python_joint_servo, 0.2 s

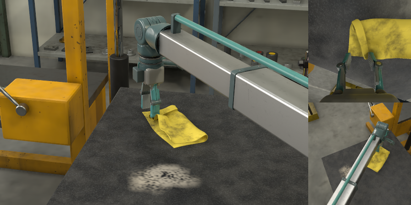R joints -38 90 239 291 0 -89 92, 830 612 910, 0 0 -100, -81 -59 0, 48. Torso joints 655. Base. Camera -442 364 1547, 89 17 -43, 19 -98 1
arm.servo_j([-0.665, 1.564, 0.239, 0.291, 0.003, -1.561, 1.603])
arm.gripper.move(0.048)
torso.move(0.655)
base.move(0.000, 0.000, 0.000)

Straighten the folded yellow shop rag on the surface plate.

arm.servo_j([-0.665, 1.575, 0.239, 0.291, 0.003, -1.572, 1.603])
